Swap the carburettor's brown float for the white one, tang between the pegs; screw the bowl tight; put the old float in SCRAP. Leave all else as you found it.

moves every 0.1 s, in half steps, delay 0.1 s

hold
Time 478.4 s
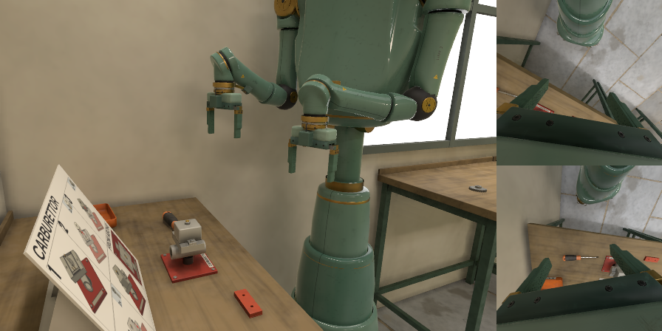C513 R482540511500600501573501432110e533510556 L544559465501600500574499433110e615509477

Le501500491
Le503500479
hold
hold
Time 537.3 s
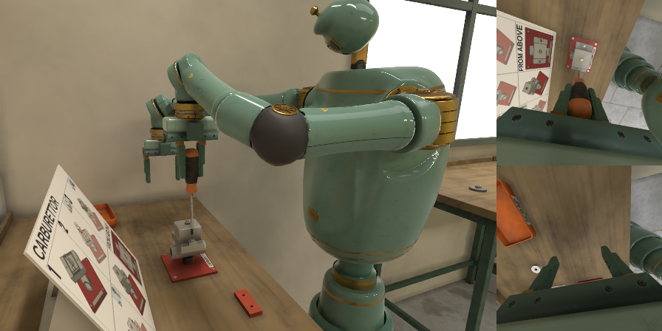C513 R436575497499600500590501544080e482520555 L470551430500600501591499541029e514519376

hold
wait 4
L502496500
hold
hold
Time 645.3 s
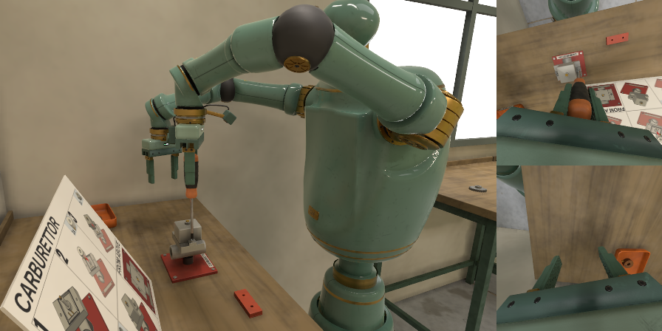C513 R437575499501600500430501428070e481504553 L471554428501600499514499401029e520483378

L502498500500390500500e504484510
L502500500500396500500e500498502
L502510500500436500500
L500516500
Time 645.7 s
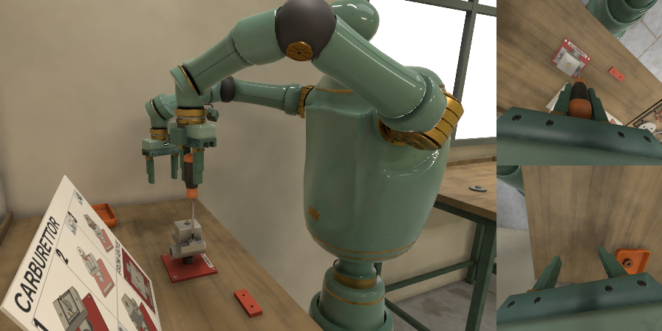C513 R437575499501600500430501428070e481504553 L471554429501600500580499440029e521479381

L502514500500498500500
hold
hold
hold
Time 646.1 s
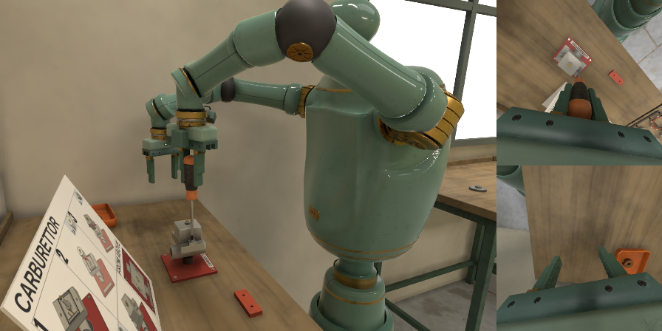C513 R437575499501600500430501428070e481504553 L471555429500600500582500443029e521479381

L502510498500548498500
L502510498500596498500
L502510498500612498500
L502510498500614498500
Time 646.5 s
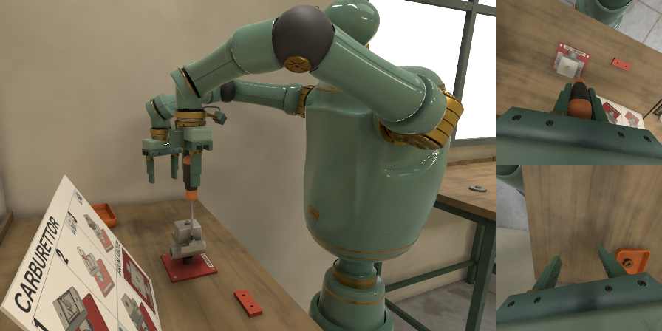C513 R437575499501600500430501428070e481504553 L471555429501600500539500408029e520485377

L502510498500614500500
L500510498500614500500
L500508498500614498500
L500508498500612500500
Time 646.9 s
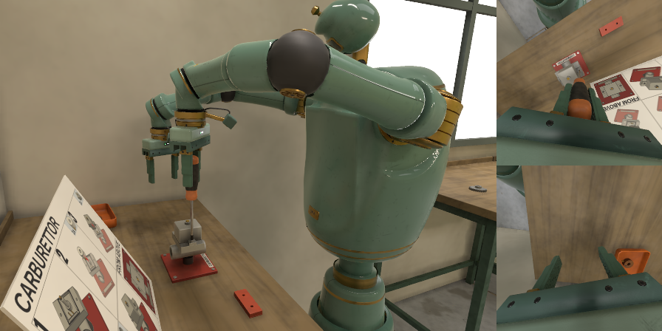C513 R437575499501600500430501428070e481504553 L471555428500600500465500406029e518492375

L500508498500614500500
L500508500500614500500
L500508500500614500500
L500508500500614500500
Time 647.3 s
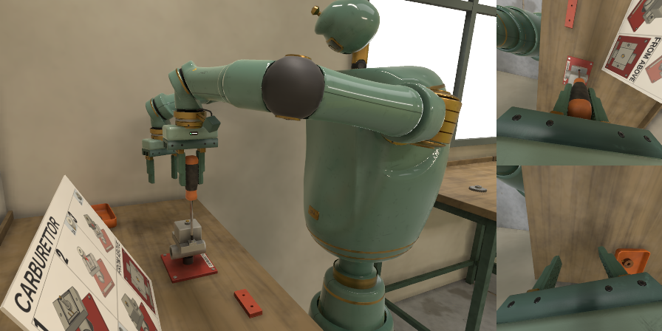C513 R437575499501600500430501428070e481504553 L470555428500600499407500464029e517500373

L500508500500614500500
L502510500500610500500
L502508500502584500500
L502510500502558500500
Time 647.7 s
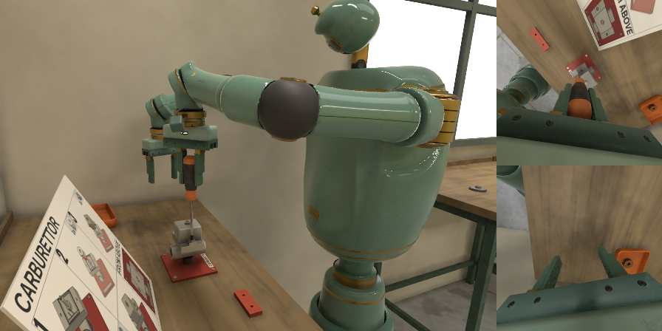C513 R437575499501600500430501428070e481504553 L469555428499600499409500541029e516508374

L500510500500546500500
L500500500500484500500
hold
hold
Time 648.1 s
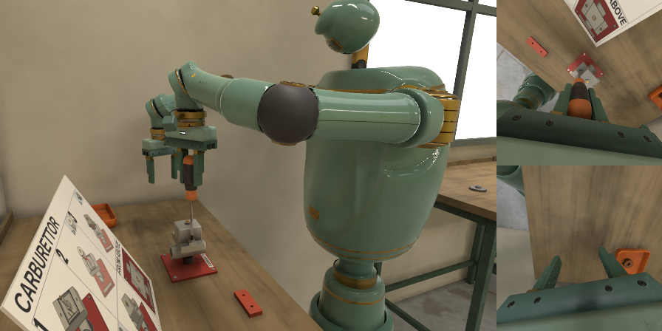C513 R437575499501600500430501428070e481504553 L469555428499600499412500547029e516510374

hold
hold
L502490500
L502480500500498500500
L500476500500486500500
